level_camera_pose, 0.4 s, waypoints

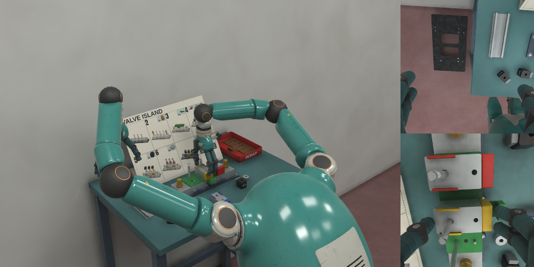R -8 919 1581, 0 100 0, 61 0 -80, 76, tips 0 -51 145, 12 42 147, -12 42 147. L -291 746 1317, 0 100 0, 79 0 61, 126, tips 0 75 145, 12 -74 147, -12 -74 147. Base. Camera 1007, -1 44 90, 100 3 0
R498730645500600500561500420076t500500500i500500500m500500500 L427686579500600500579500561126t500500500i500500500m500500500 B500500500

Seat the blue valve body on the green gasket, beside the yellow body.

R499714642500600500561500420105t500490500i500518500m500518500
